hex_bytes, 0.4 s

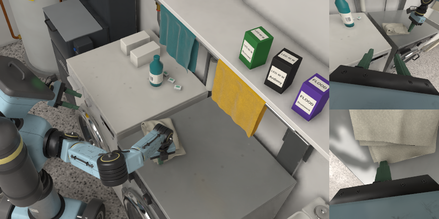R 30 1405 868, -1 100 1, 94 0 33, 0. L -352 1275 1096, 89 45 -2, -6 7 -100, 58. Camera 1422, 3 77 64, 100 -3 0

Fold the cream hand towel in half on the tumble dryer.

80A7CC809800800800FF68007FF800800800800786
